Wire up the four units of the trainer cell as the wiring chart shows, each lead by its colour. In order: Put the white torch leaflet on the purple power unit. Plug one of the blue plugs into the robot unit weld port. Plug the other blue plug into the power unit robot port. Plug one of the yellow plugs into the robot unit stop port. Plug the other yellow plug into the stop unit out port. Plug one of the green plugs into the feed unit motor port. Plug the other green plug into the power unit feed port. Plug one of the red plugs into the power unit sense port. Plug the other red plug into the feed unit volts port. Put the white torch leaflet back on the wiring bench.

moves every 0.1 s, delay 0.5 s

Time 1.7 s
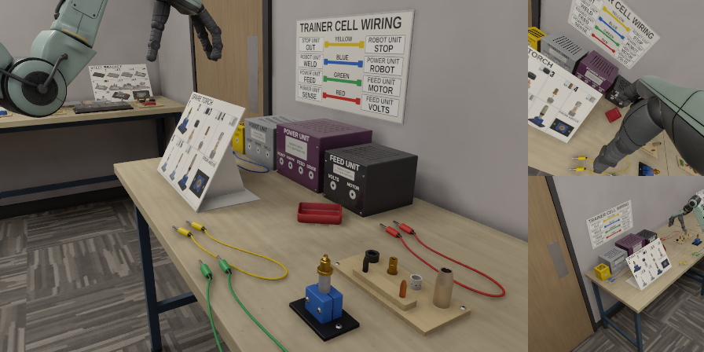C519 R454508486500600500591500542115t519487648i527625649m505626650r484626645e395520431

hold
R500497500
R500491500e500491500
R500483500e500483500
R500476500e501478501
R500476499e501477501
R500477499e501478501
R500479500e500480500
R500481500e500480500
R500482500e499481499
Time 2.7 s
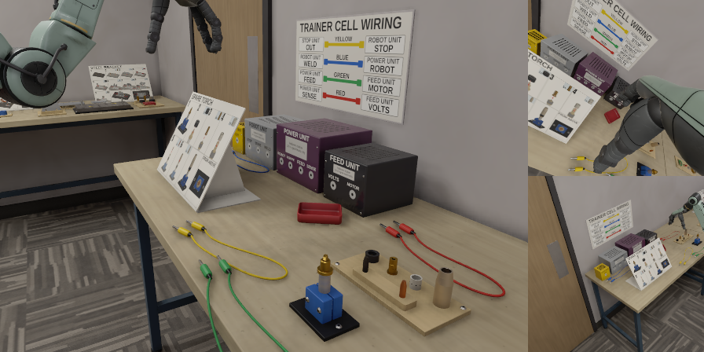C519 R454501486500600500591500542115t519487648i527625649m505626650r484626645e396513431

R500486500e498484497
R500493500e498491498
hold
hold
hold
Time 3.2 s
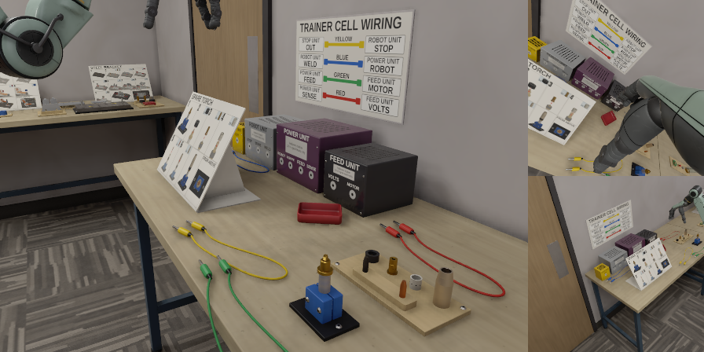C519 R454489486500600500591500542115t519487648i527625649m505626650r484626645e396501431

hold
hold
B501500503
B502500509
B504500515
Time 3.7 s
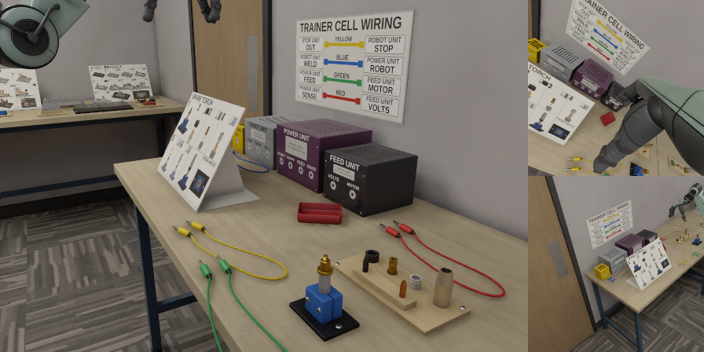C519 R454487486500600500591500542115t519487648i527625649m505626650r484626645e395499431

B506500522
R499500501 B508500528
R499500501 B510500534
B511500540
R500500501 B512501545
B514501550
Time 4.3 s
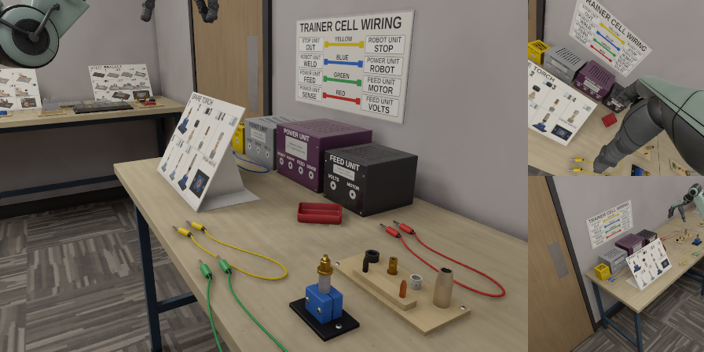C519 R452487489500600500590500545115t519487648i527625649m505626650r484626645e395499433

R499500501 B515501553
B516501557
B517501560
B518501563
B518501565
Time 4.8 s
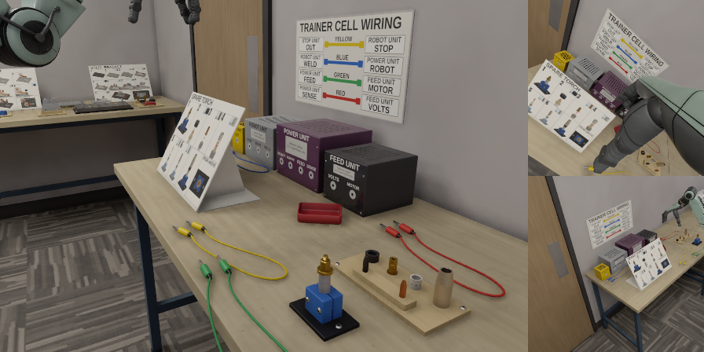C519 R435487511500600500581500558115t519487648i527625649m505626650r484626645e387499448

B518501566
B518501567
B519501567
B519501567
B518501566
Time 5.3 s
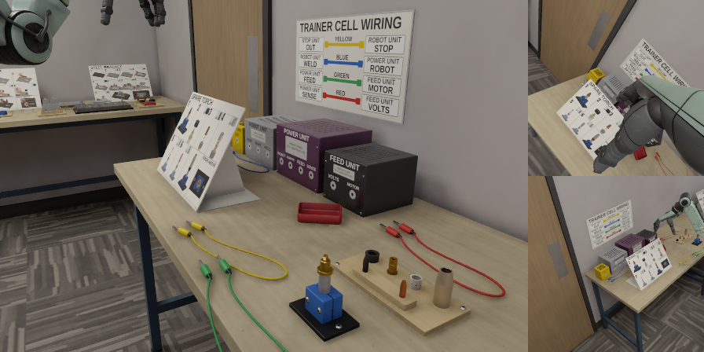C519 R409487535500600500568500574115t519487648i527625649m505626650r484626645e376499461

B518501564
B517501561
B516501558
B515501554
B514501550
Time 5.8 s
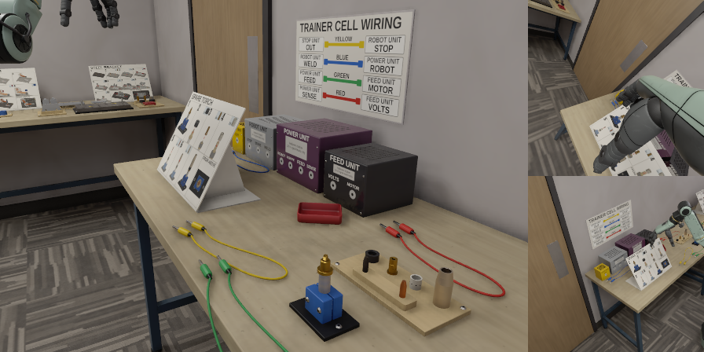C519 R366487558500600500544500590115t519487648i527625649m505626650r484626645e353499479

B513501545
B511501540
B510501535
R501499499 B508501529
B506501523
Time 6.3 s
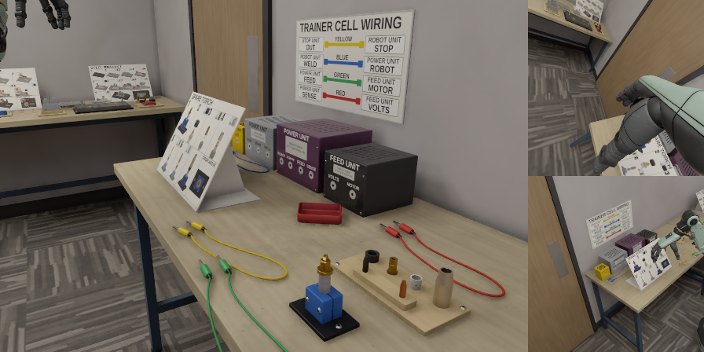C519 R332487566500600500525500597115t519487648i527625649m505626650r484626645e338499486

B505501517
R502500500 B503501510
hold
hold
hold
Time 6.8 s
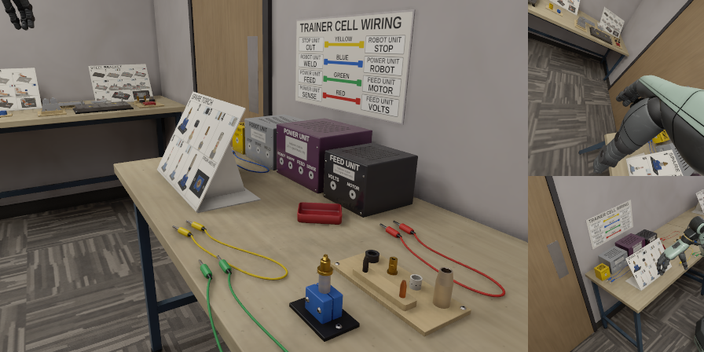C519 R307487568500600500510500600115t519487648i527625649m505626650r484626645e325499489

hold
hold
hold
R515505506499503500500t500503501i500497501m500497500r500497500 B500500500
R531510511498506500500t500507501i500493501m500493500r500493500
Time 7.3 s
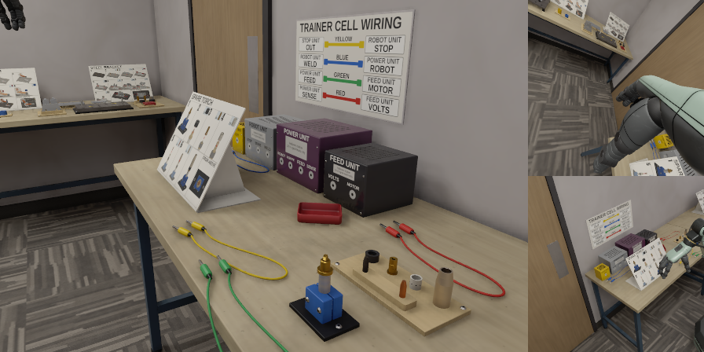C519 R301487568500600500506500600115t519487648i527625649m505626650r484626645e322499490

R542513515498508500500t500510501i500490501m500490500r500490500
R549515517498509499500t500510500i500490500m500489500r500490500
R551516516498509499500t500510500i500491499m500490500r500490500
R550517514498509499500t500510500i500491500m500490500r500490500
R550516513499509499500t500510500i500490500m500490500r500489500
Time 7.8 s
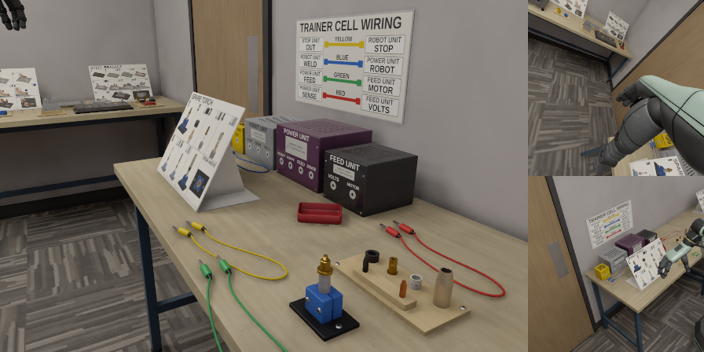C519 R304488569500600499508501600115t519488648i527625649m505625650r484625645e323499490

R551515512499509500500t500511500i500490500m500489500r500489500
R551515510499509500500t500511500i500489500m500489500r500489500
R552515509499509499500t500510500i500490500m500489500r500490500
R552515506499509499500t500509500i500489500m500489500r500490500
R552514505500509500500t500509500i500489500m500489500r500489500
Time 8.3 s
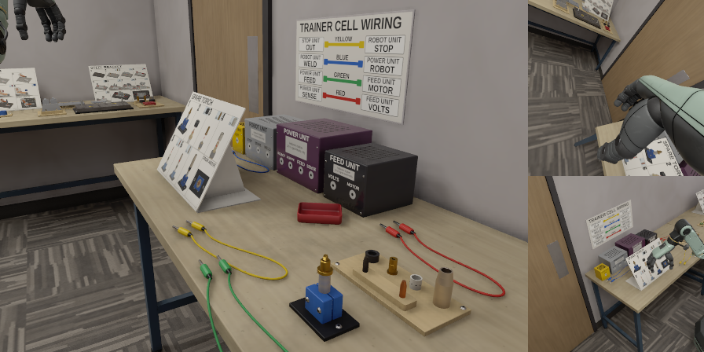C519 R330497578500600495524505597085t520504649i527608650m505609650r484609645e336501493

R552514503500509500500t500509500i500489500m500489500r500489500
R553514501500509500500t500510500i500494500m500495500r500495500
R553514499500509500500t500503500i500495500m500495500r500495500
R553513497500509500500t500504500
R552513496500509500500t500502499i500497499m500499499
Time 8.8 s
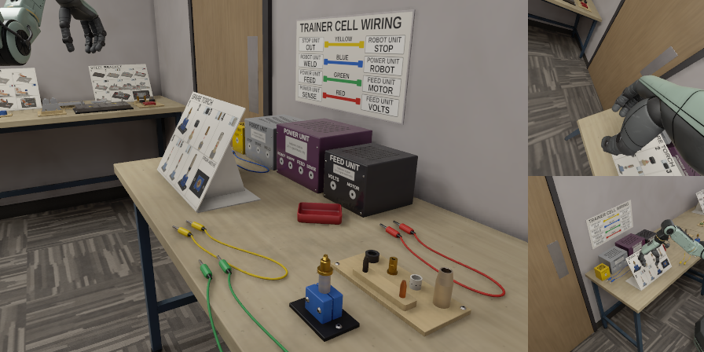C519 R358505583499600492541508591052t520520649i527591650m505591650r484592645e350501493

R552513494500509500500t500509498i500495499m500498499
R552512492500509500500t500502500i500501500m500499500
R552511490500509500500t500502500i500499500
R552511488501509500500t500498501i500502501
R552511487501509500500i500501500
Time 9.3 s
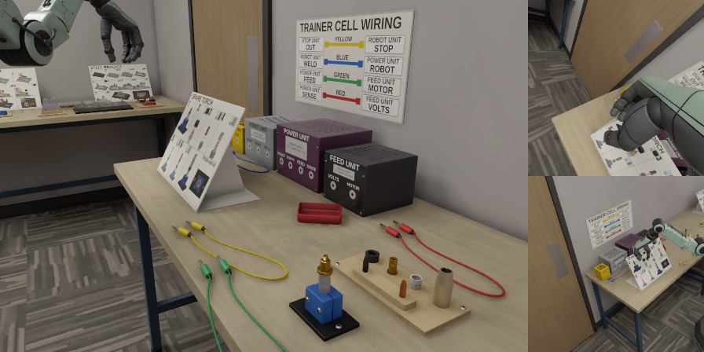C519 R391514584496600491557510581029t520531649i527579650m505579650r484580645e366501491

R551511485501508500500
R551511484501508500500
R550511481501509500500
R549510480501509499500
R548512478501508499500
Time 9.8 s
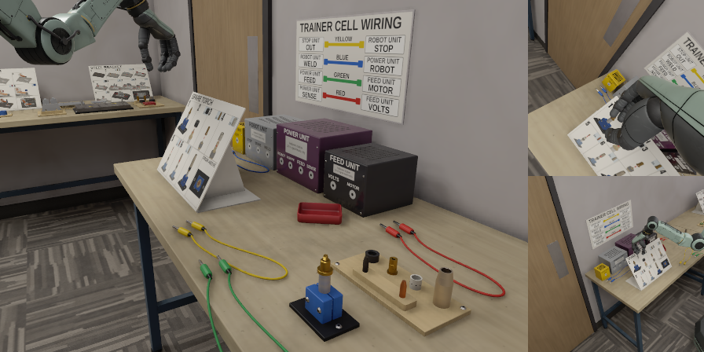C519 R417520580494599492569510571024t520535648i527577650m505578650r484579645e377501489

R546514477500508500500
R538516479500507500500
R529515482500505499500
R515510489
hold
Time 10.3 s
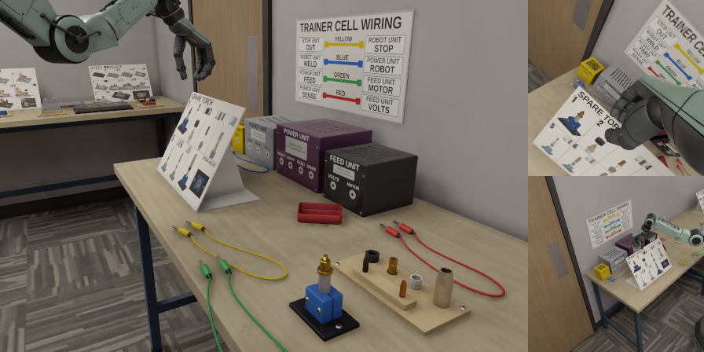C519 R446526571492599494580510559025t520534649i527578650m505578650r484579645e389500484

hold
hold
hold
hold
R503500497500501501500
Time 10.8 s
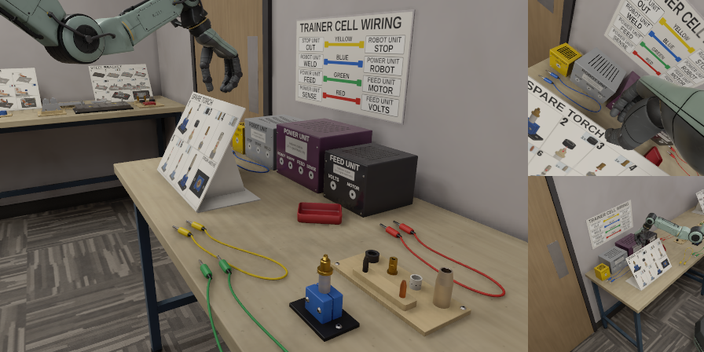C519 R464534561491599495586511550025t520534649i527578650m505578650r484579645e397500479

R505500495500502501500
R504499497
hold
R500500500
hold
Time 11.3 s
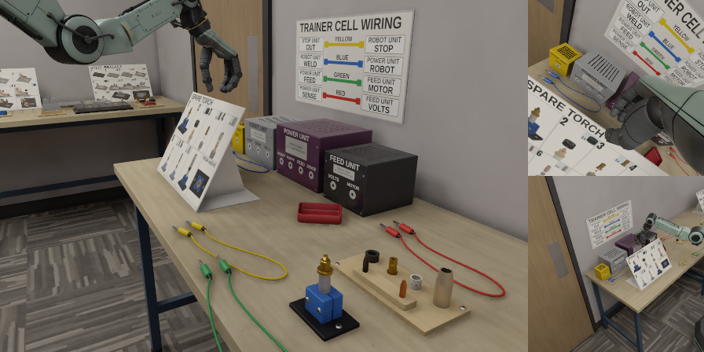C519 R464534561491599495586510550025t520534649i527578650m505578650r484579645e397500479

R499501499
R496508498499500499500
R493516497
R491520496
R492518497
R494516497
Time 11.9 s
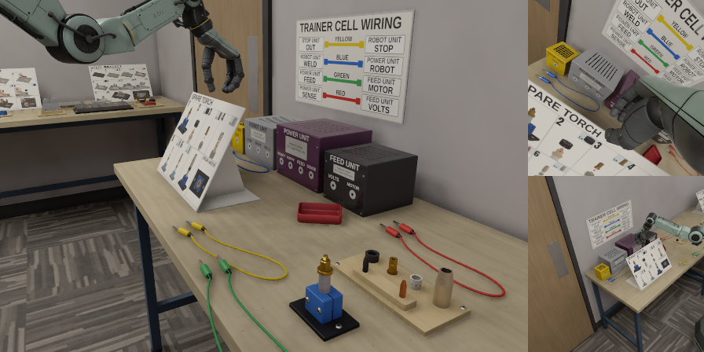C519 R466534559490599495587511549025t520534649i527578650m505578650r484579645e398500478

R496511498
R497506499
R499501500
hold
hold
